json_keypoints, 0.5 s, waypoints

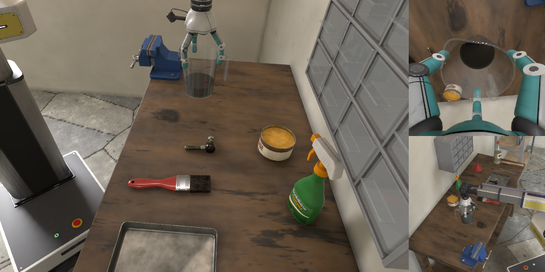R 483 571 202, 0 0 -100, -10 100 0, 110, tips 0 -62 147, 55 32 147, -54 32 147. Camera 1071 55 604, -53 50 -69, 66 75 4
{"arm": {"points": [482.7, 571.3, 322.1, 488.9, 506.5, 202.2, 476.5, 635.6, 202.0], "thumb": [0.0, -61.9, 146.8], "index": [55.0, 32.5, 146.9], "middle": [-54.1, 32.0, 147.0]}}

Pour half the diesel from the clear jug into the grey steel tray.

{"arm": {"points": [547.6, 517.6, 322.5, 553.6, 460.2, 202.6, 541.7, 574.6, 202.4], "thumb": [0.0, -35.7, 145.3], "index": [17.8, 10.0, 141.1], "middle": [-16.3, 10.7, 142.0]}}
